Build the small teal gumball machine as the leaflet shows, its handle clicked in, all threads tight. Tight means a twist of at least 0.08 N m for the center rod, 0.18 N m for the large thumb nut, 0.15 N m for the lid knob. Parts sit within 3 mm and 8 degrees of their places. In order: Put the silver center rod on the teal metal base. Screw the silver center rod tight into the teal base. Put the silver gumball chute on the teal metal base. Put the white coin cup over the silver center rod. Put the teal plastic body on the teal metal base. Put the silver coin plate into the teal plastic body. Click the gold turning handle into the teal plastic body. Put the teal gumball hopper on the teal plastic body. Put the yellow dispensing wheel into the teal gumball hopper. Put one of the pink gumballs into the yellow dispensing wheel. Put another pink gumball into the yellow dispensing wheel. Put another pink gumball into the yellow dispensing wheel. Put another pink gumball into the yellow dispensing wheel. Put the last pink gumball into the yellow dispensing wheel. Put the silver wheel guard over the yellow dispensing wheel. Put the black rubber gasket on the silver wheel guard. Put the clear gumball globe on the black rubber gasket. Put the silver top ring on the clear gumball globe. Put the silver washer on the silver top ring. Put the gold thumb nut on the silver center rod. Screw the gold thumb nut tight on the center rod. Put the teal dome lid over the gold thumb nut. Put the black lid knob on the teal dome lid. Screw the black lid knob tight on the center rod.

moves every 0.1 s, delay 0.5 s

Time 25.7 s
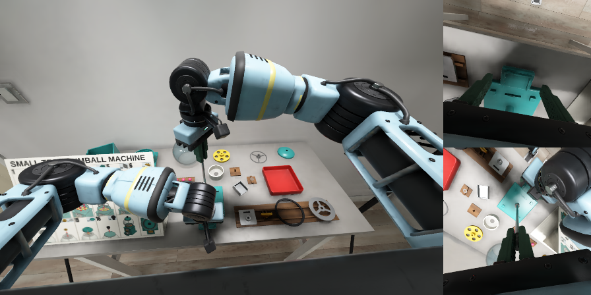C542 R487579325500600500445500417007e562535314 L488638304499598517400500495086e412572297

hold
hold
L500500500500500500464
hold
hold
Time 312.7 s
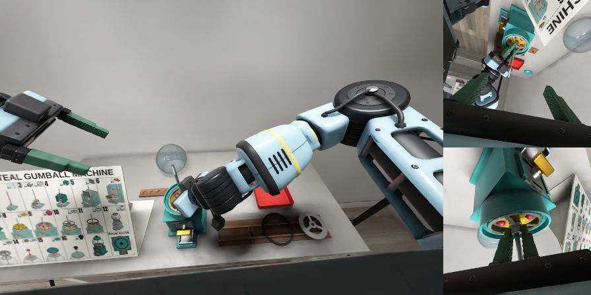C542 R469606312445574537444500417016e568536313 L437553307565574516476500597101e357536239

R501500499500500500515
R500500500500500500514
hold
R500500500
hold
hold
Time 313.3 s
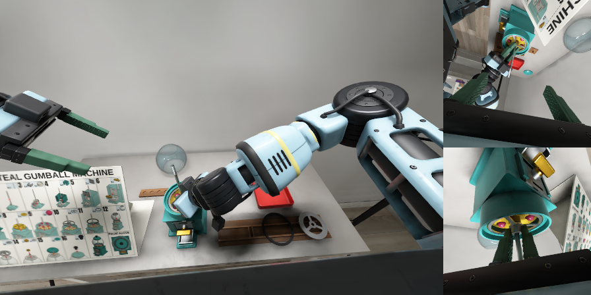C542 R470606311445574538444500417019e568537313 L437553307565574516476500597101e358536239

R502498499
R504496498
R506492496
R508489495
R510487493
R513486493499501499503
R517487492498503497500
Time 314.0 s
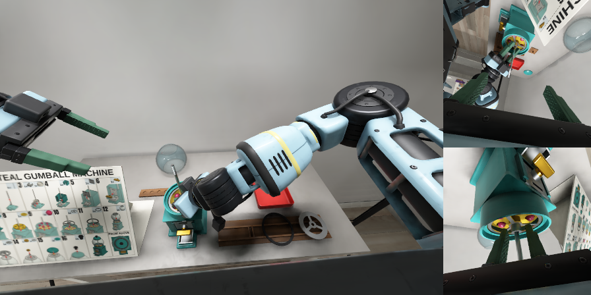C542 R470606311445574537444500417030e569536313 L437553307565574516476500597101e358536239

R520490491496505496504
R524494490494506494500
R527496490493508492506e508480493
R529498491492510490500
R530499491491510490505
